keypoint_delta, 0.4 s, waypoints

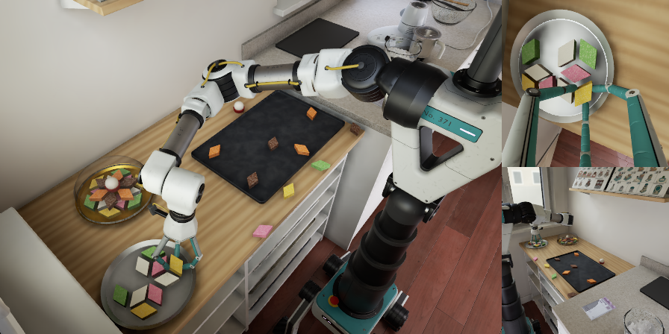R -202 887 448, -20 97 -12, 78 23 58, 35, tips 0 -26 199, 18 11 199, -21 13 200. Base. Camera 915, 0 74 67, 100 0 0

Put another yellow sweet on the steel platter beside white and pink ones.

R501504501511503508488496491t500505498i499499499m504494498 B500500500
